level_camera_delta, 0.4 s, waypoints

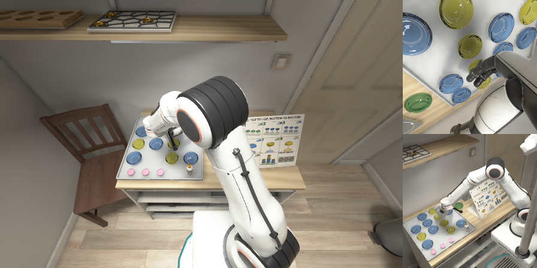R -90 683 613, 65 39 65, -64 74 20, 104, tips 21 4 177, 34 129 178, 9 129 178, -14 57 93, -31 56 85. Base. Head 0 50. Camera 828, 0 77 64, 100 0 0

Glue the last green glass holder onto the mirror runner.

R552511556504534538500t500501500i500499500m500500500r500500500l500500499 B500500500
